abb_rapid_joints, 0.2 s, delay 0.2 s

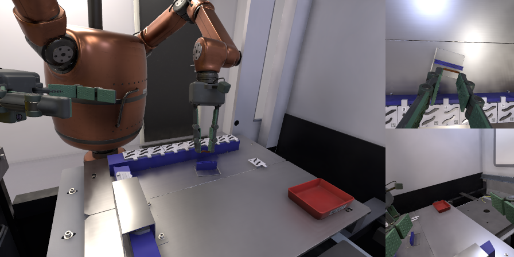R joints 151 63 125 121 -81 -97 15, 452 -481 248, 95 29 -7, 30 -95 12, 138. L joints 131 12 -130 73 -21 41 -13, 572 -210 72, 10 -24 -97, -86 -51 4, 29. Torso joints 331. Camera 691 -730 332, -27 89 -37, 95 31 6
T_ROB_R: MoveAbsJ [151.3,62.7,125.0,121.4,-81.3,-97.5,14.6], vmax, fine, tool0;
T_ROB_R: g_MoveTo 138.0;
T_ROB_L: MoveAbsJ [131.2,12.5,-130.1,72.7,-21.0,41.0,-13.4], vmax, fine, tool0;
T_ROB_L: g_MoveTo 29.2;
Set_torso [330.5];

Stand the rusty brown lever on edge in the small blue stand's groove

T_ROB_R: MoveAbsJ [151.2,62.8,125.1,121.2,-81.4,-97.5,14.6], vmax, fine, tool0;
T_ROB_L: MoveAbsJ [131.2,11.1,-130.7,71.8,-22.1,40.9,-14.2], vmax, fine, tool0;
T_ROB_L: g_MoveTo 27.5;
